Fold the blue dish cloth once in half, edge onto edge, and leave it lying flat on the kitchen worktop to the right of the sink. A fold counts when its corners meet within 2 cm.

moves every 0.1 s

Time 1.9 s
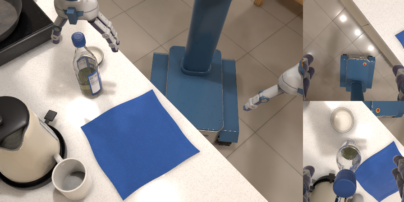C560 R464640373500600499600500492126t500425646i512574647m488574647e468557457 L578645330501600500400501508126t500575645i512426647m488426647e597566412

R500500503 L500499504
R499498505
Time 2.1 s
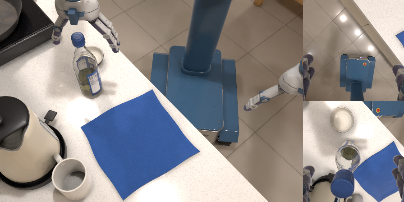C560 R464640374500600500600500492126t500425646i512574647m488574647e469557457 L578645330500600500400500508126t500575645i512426647m488426647e597566413

hold
hold
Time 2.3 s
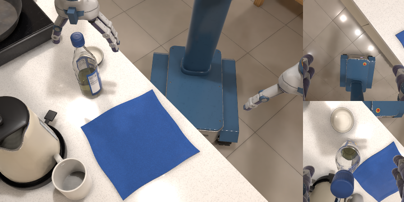C560 R464639374500600500600500492126t500425646i512574647m488574647e469557457 L578645331500600500400500508126t500575645i512426647m488426647e597566413

hold
hold
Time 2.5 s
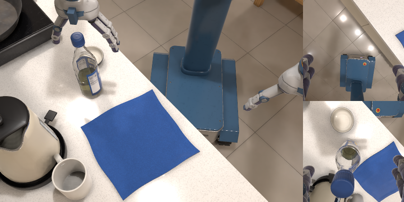C560 R464639374500600500600500492126t500425646i512574647m488574647e469557457 L578645330500600500400500508126t500575645i512426647m488426647e597566413

R498498489500502500500t500509500i500491500m500491500
R496497474500505500500t500512500i500488500m500488500
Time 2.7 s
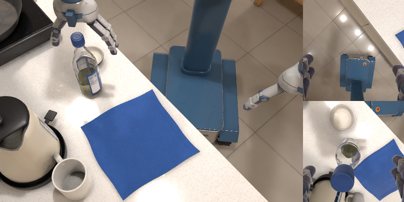C560 R463639370500600500599500490122t500429646i512569647m488569647e470557455 L578644331500600500400500508126t500575645i512426647m488426647e597567412

R500499458499512499500t500511500i500489500m500489500
R507501448498521498500t500509499i500490499m500490499
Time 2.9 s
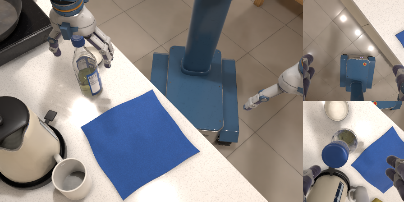C560 R464639359501600499598499479108t500437646i512562647m488562647e475557445 L578645330500600500400500508126t500575645i512426647m488426647e597566413

R519504451498528497500t500507500i500489500m500489500
R531507458498534496500t500506500i500489500m500489500
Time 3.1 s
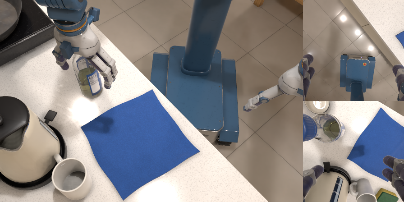C560 R469640348503600499590497457097t500441646i512555647m488555647e481560434 L578645330500600500400500508126t500575645i512426647m488426647e597566413

R541511468498536495500t500506500i500488500m500488500
R547515474498536495500t500507500i500489500m500489500
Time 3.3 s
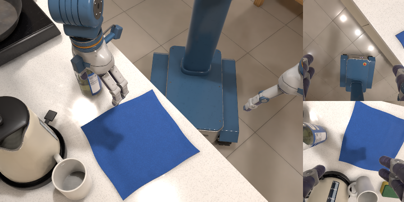C560 R478643341505600497576494435087t500445646i512549647m488549647e488562427 L578645330500600500400500508126t500575645i512426647m488426647e597566413

R550520478498536495500t500507500i500489500m500489500
R552524481499535494500t500508500i500488500m500488500
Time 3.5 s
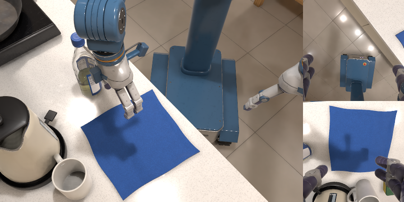C560 R489648336507600495556492418076t500449646i512542647m488542647e495563422 L578645330500600500400500508126t500575645i512426647m488426647e597566413

R553528485500534493500t500508500i500488500m500488500
R552530487500533493500t500509500i500488500m500488500
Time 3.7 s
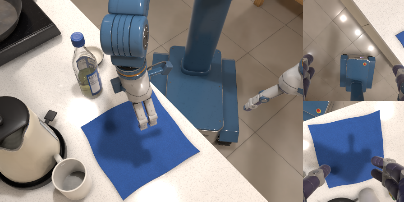C560 R500654333510599494534491407065t500454646i512535647m488535647e502565418 L578645330500600500400500508126t500575645i512426647m488426647e597566413

R551532488501532494500t500509500i500494500m500494500
R550534488501531494500t500509500i500495500m500495500
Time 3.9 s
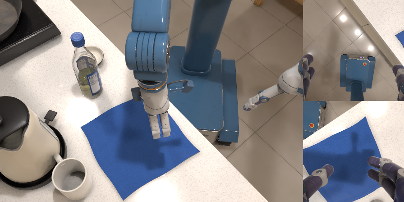C560 R511661329511599492512491401055t500459646i512531647m488531647e509568414 L578645330500600500400500508126t500575645i512426647m488426647e597566413

R546537485501530493500t500512500i500496500m500496500
R542539484501529493500t500512500
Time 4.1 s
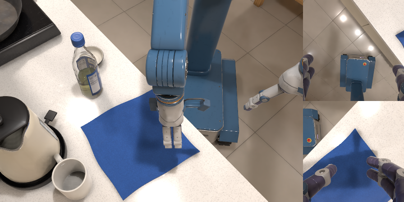C560 R521670326514599491489492401046t500465646i512529647m488529647e515573410 L578645330500600500400500508126t500575645i512426647m488426647e597566413

R531533486501523494500t500508498i500492498m500492498
R520524490500516496500t500504500i500499500m500499500
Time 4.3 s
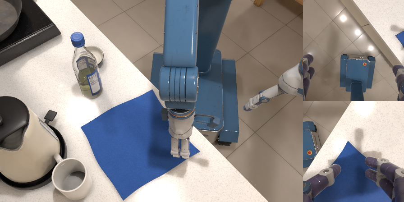C560 R527677322516598490474494404037t500471645i512525646m488525646e519579406 L578645330500600500400500508126t500575645i512426647m488426647e597566413

R510512495500508497500t500502500
R504503501
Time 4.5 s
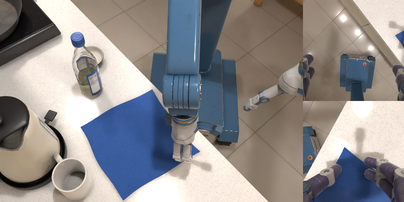C560 R528679321517598490470495405038t500472646i512526647m488526647e520582404 L578645330500600500400500508126t500575645i512426647m488426647e597566413

Ri500501500m500501500
R500498504499500500500
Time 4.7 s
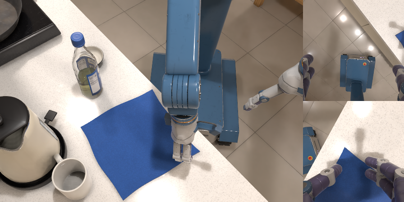C560 R528679321517598489470495405037t500472646i512527647m488527647e520583404 L578645330500600500400500508126t500575645i512426647m488426647e597566413

hold
hold
hold
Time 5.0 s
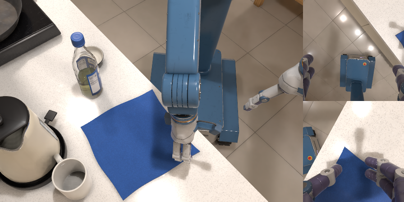C560 R528679321517598489470495405037t500472646i512527647m488527647e520582404 L578645330500600500400500508126t500575645i512426647m488426647e597566413

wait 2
R501498503
hold
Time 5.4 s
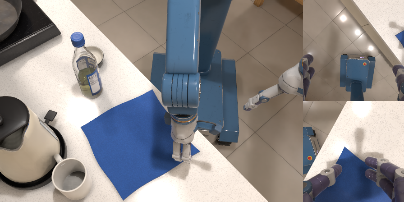C560 R528679321516598489470494405037t500472646i512527647m488527647e520582404 L578645330500600500400500508126t500575645i512426647m488426647e597566413

hold
hold
R501500503
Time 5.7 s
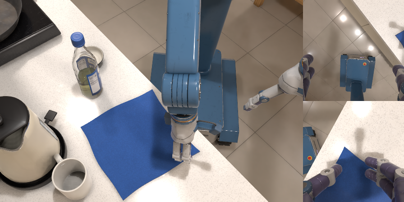C560 R528679321516598489470494405037t500472646i512527647m488527647e520582404 L578645330500600500400500508126t500575645i512426647m488426647e597566413

R502502503500501500500
R502504503
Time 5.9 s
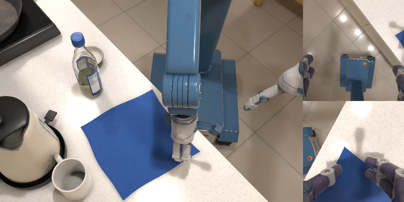C560 R528680321516598489469495405037t500472646i512527647m488527647e520582404 L578645330500600500400500508126t500575645i512426647m488426647e597566413

R502505503500501500500
R501505503
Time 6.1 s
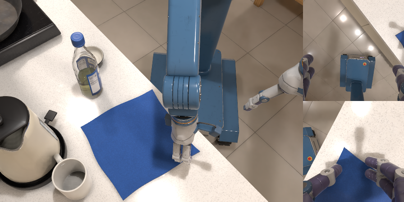C560 R528681321516598489468495405037t500472646i512527647m488527647e520583404 L578645330500600500400500508126t500575645i512426647m488426647e597566413

R501504503500501500500
R502504503
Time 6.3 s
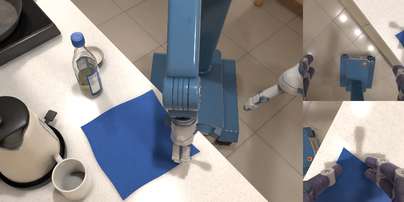C560 R528682321516598489467495406037t500472646i512527647m488527647e520584403 L578645330500600500400500508126t500575645i512426647m488426647e597566413

R502505503499501499500
R501505503
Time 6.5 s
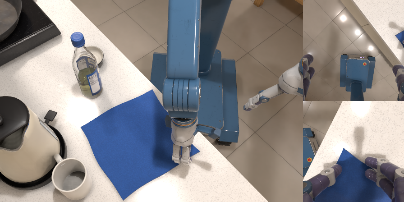C560 R528684321516598488466494406037t500472646i512527647m488527647e520584403 L578645330500600500400500508126t500575645i512426647m488426647e597566413

R500504504500500500500
R501504504
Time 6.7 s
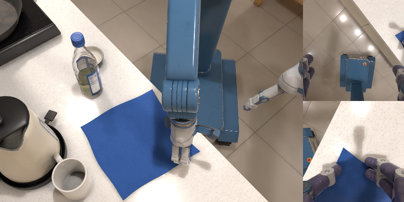C560 R528685321516598489467495406037t500472646i512527647m488527647e520585403 L578645330500600500400500508126t500575645i512426647m488426647e597566413

R501504503
R501504503
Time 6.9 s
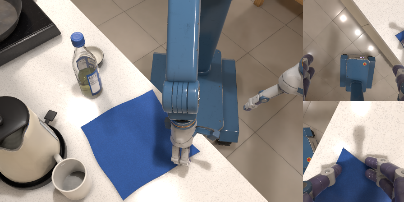C560 R528686321516598489467495406037t500472646i512527647m488527647e520585403 L578645330500600500400500508126t500575645i512426647m488426647e597566413

R501505504
R501505504
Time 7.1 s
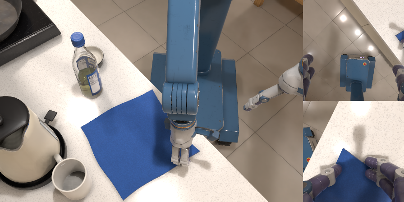C560 R528687321516598489467495406037t500472646i512527647m488527646e520586402 L578645330500600500400500508126t500575645i512426647m488426647e597566413

R501505503
R501499503t500499500
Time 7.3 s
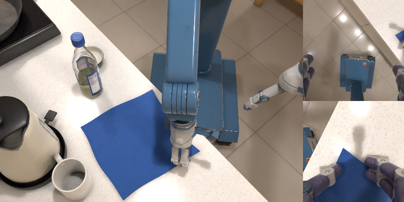C560 R528687321516598489467494406037t500473645i512527647m488527646e520586402 L578644331500600500400500508126t500575645i512426647m488426647e597566413

R501498503
hold
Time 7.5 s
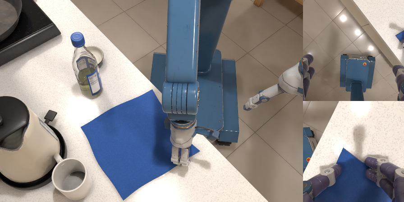C560 R528687321516598489467495406037t500472645i512527647m488527646e520586402 L578645330500600500400500508126t500575645i512426647m488426647e597566413

hold
hold
